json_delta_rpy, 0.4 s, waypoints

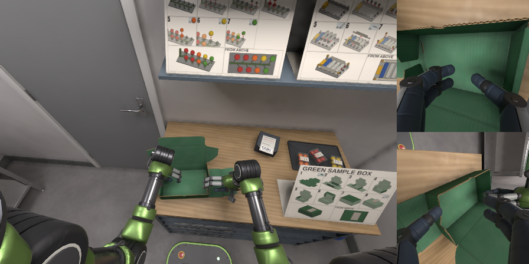R 395 -28 1027, 0 74 -67, 0 67 74, 63, tips 0 -41 145, 12 39 147, -12 40 147. L 438 156 973, 0 -37 -93, 0 93 -37, 25, tips 0 21 146, 12 -21 147, -12 -21 146. Base. Head 5 53. Camera 107 6 1832, 59 5 -80, 8 -100 0

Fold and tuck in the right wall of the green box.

{"right": {"position": {"x": -0.7, "y": -0.1, "z": 0.1}, "rotation": {"roll": 0.0, "pitch": -0.1, "yaw": 0.0}, "grip": 0.51, "thumb": {"thumb_x": 0.0, "thumb_y": -0.3, "thumb_z": 0.0}, "index": {"index_x": 0.0, "index_y": 0.4, "index_z": 0.0}, "middle": {"middle_x": 0.0, "middle_y": 0.4, "middle_z": 0.0}}, "left": {"position": {"x": 3.6, "y": -28.6, "z": -81.4}, "rotation": {"roll": -7.4, "pitch": 5.6, "yaw": -0.5}, "grip": 0.08, "thumb": {"thumb_x": 0.0, "thumb_y": -8.2, "thumb_z": -0.1}, "index": {"index_x": 0.0, "index_y": 7.9, "index_z": -0.1}, "middle": {"middle_x": 0.0, "middle_y": 7.4, "middle_z": 0.0}}, "base": {"forward": -0.1, "left": 0.0, "turn_left": 0.0}}
